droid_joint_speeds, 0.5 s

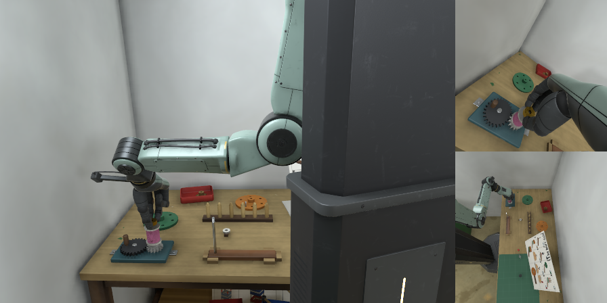R joints -64 3 85 -37 -86 88, 377 337 872, 1 1 -100, 93 -37 1, 20, tips 19 36 148, 30 75 150, 8 76 150, -13 51 67. Torso joints 835. Base. Camera -502 328 1321, 93 -24 -29, -26 -96 -5

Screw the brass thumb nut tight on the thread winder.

[0.10, 0.56, -0.77, 0.36, -0.71, 1.48, 0.95, 0.000, 0.000, 0.000, 0.000, 0.000, 0.000, 0.000, 0.000, 0.000, 0.000, 0.000, 0.000, 0.000, 0.000, 0.000, 0.000]
